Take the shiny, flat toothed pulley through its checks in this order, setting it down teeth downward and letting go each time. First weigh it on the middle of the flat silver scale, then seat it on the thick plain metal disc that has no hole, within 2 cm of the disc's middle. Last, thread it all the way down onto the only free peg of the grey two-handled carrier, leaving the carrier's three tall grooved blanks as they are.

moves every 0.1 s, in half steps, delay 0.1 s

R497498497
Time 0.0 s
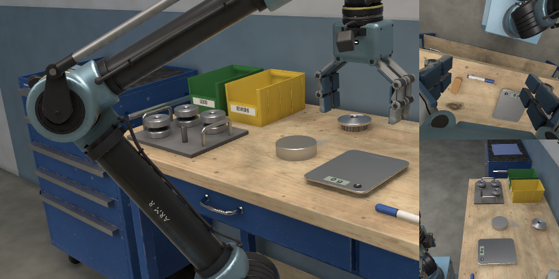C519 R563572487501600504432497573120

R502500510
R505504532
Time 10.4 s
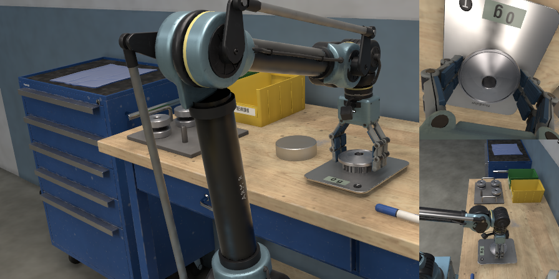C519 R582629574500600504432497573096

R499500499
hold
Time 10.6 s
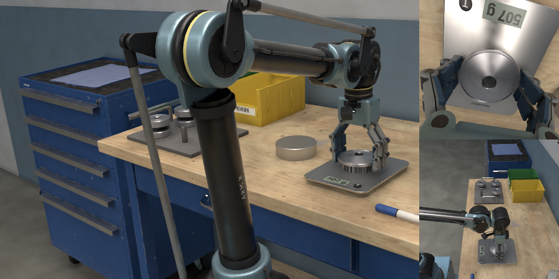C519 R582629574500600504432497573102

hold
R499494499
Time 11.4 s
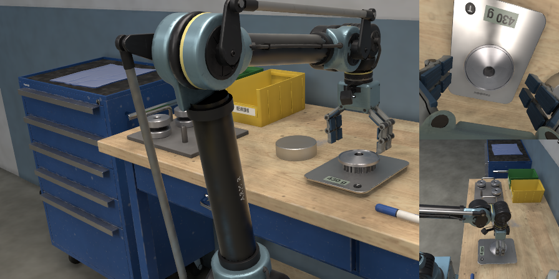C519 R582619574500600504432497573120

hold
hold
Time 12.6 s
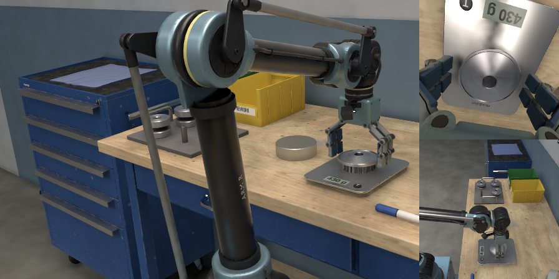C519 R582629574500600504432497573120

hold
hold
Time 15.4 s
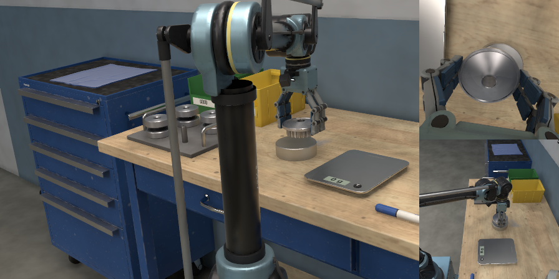C519 R552618614501600503432498573096

R488534510
R496520502
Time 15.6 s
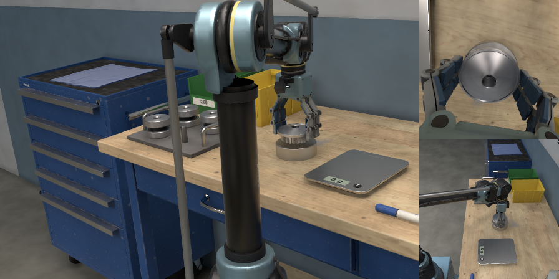C519 R550623616500600504432498573096

R499506499
R499504499500500500524
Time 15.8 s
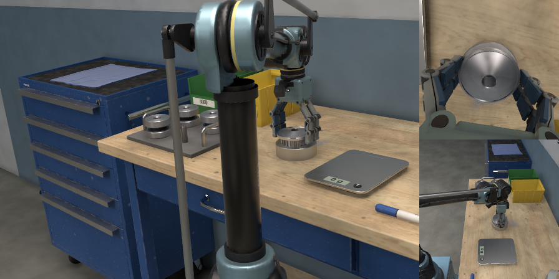C519 R550624616500600504432497573096

hold
hold
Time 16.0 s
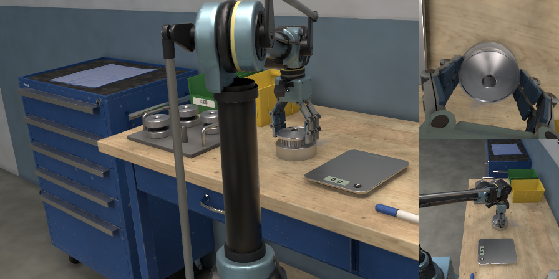C519 R550625616500600504432497573099

hold
R500494497
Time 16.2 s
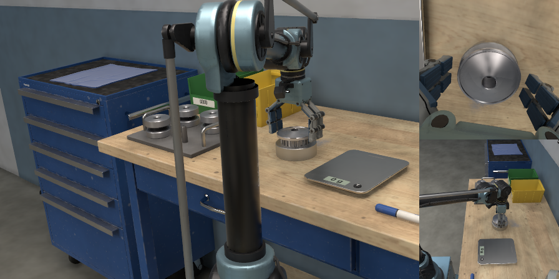C519 R550625616500600504432497573120

R499476499
R499456499
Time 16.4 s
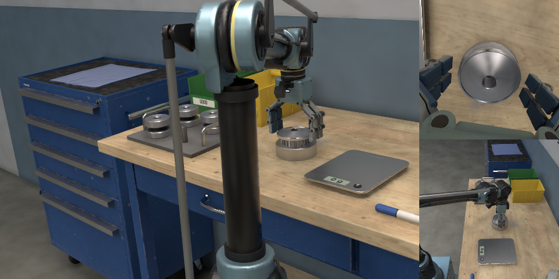C519 R550624616500600504432497573120

R499448499
R499454499
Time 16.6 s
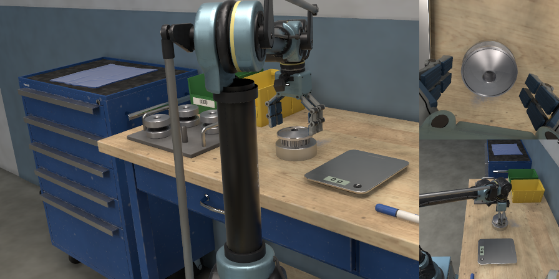C519 R550619616500600504432497573120

R499472499
hold
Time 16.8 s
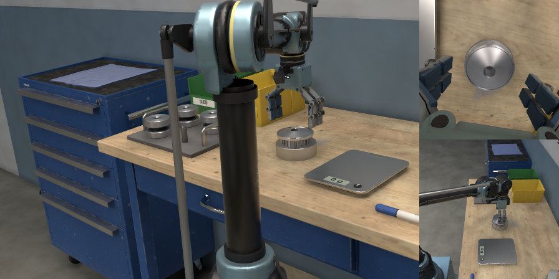C519 R550615616500600504432497573120

hold
R499498499
R499500499
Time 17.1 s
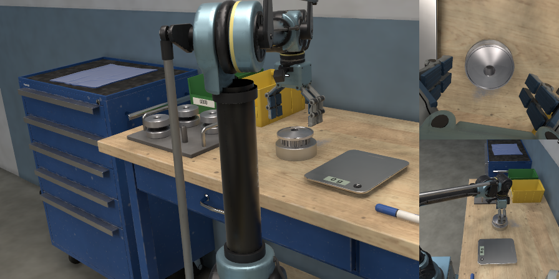C519 R550615616500600504432497573120

R497520497
R497540497
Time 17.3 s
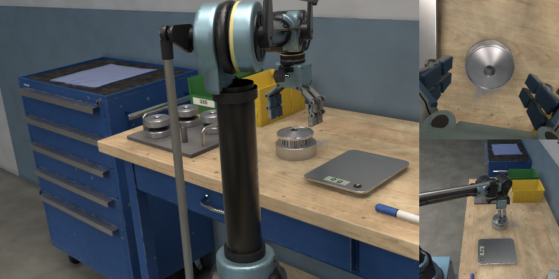C519 R550615616500600504432497573120

R499544499
R499538499
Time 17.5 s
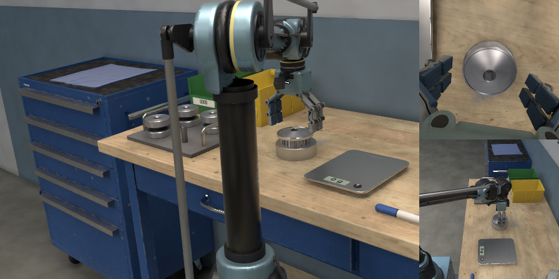C519 R550621616500600504432497573120

R499522499
hold
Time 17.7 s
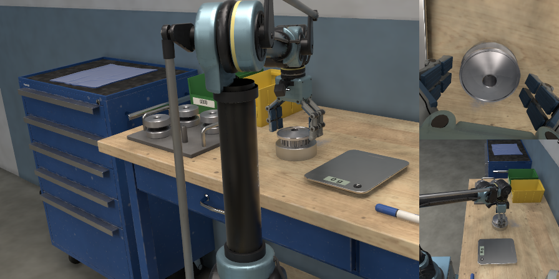C519 R550625616500600504432497573120

hold
R499496499501500499460
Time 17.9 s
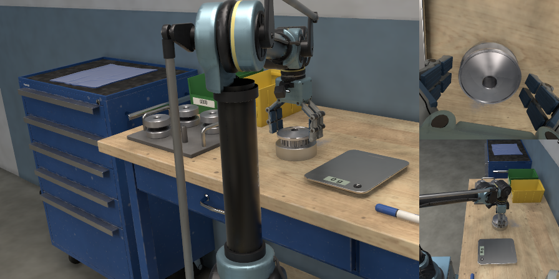C519 R550625616500600504432497573120

hold
hold
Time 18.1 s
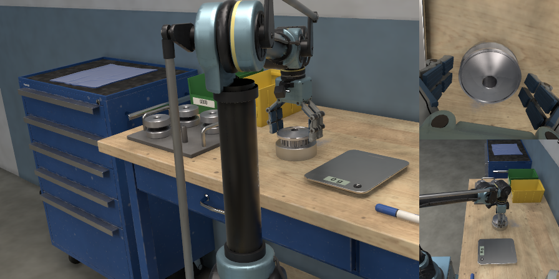C519 R550625616501600504432497573112

hold
hold
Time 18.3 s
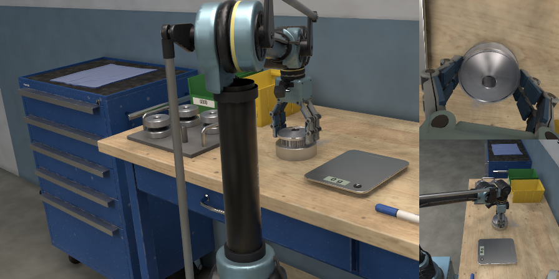C519 R550625616501600504432497573096

hold
R499498499
R499488499
R497474500
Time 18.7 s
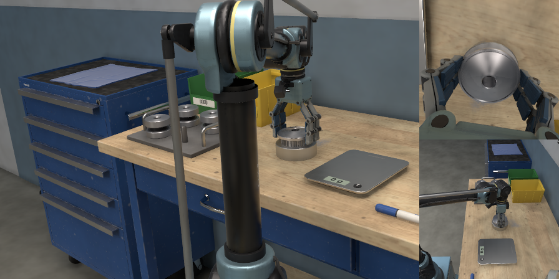C519 R550624616501600504432497573096

R497458497
R497450497
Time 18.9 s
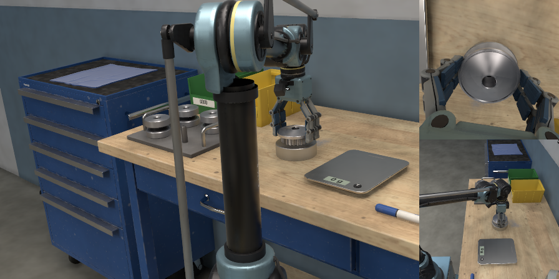C519 R550623616501600504432497573096

R497454497
R497464500
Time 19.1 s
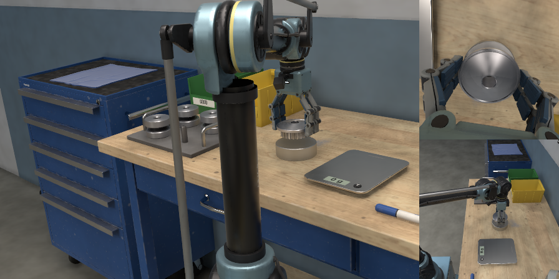C519 R550618616501600504432497573096

R497480500
hold
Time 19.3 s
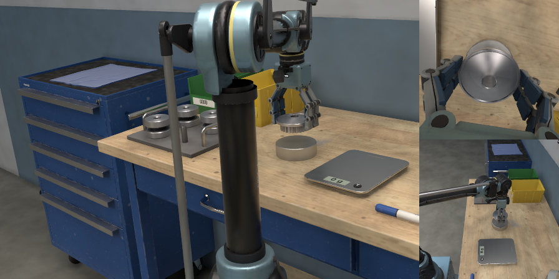C519 R550614616501600504432497573096

R499496499
hold
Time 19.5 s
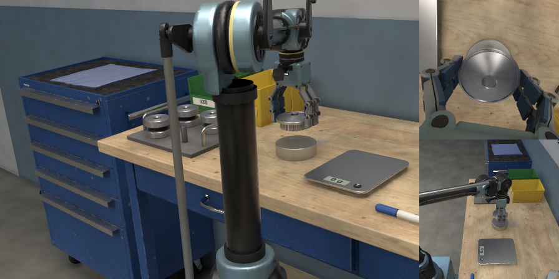C519 R550614616501600504432497573096

R496494499
R480488506500502500500
R461482513500508500500
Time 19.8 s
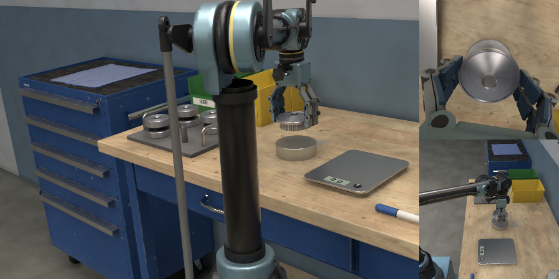C519 R549613616501600504432497573096

R440480524500518500500
R425484528500528500500
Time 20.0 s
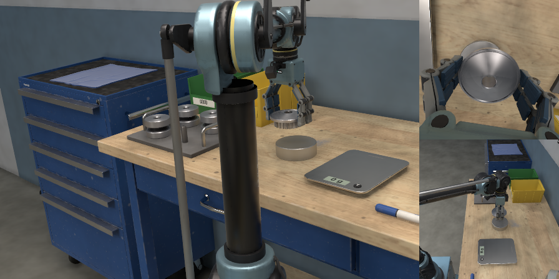C519 R545612618501600504435498576096

R418490533500532500500
R416494531501534501500
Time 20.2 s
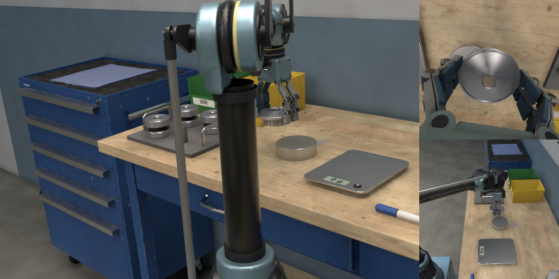C519 R536611621502600504444498583096

R418496533500536503500
R416496534500536503500
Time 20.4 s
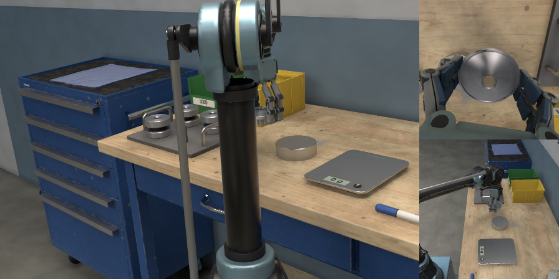C519 R528611625503600504455498589096

R416496534501536501500
R415494533501536501500
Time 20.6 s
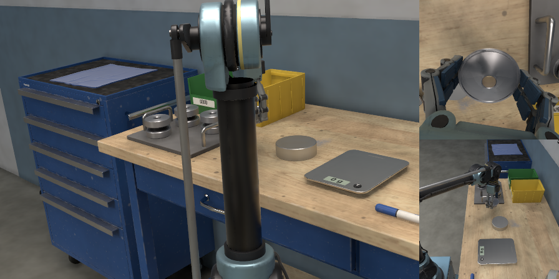C519 R519611628503600503468498595096

R416496531501536501500
R416496534501534501500
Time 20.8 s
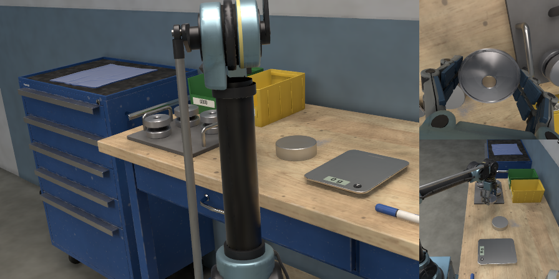C519 R510610632503600503481497598096

R416496534500530503500
R416496534499526501500
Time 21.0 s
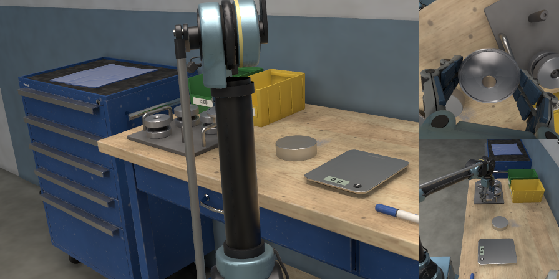C519 R501610635504600503493497600096

R430496525500516500500
R448496518501506501500
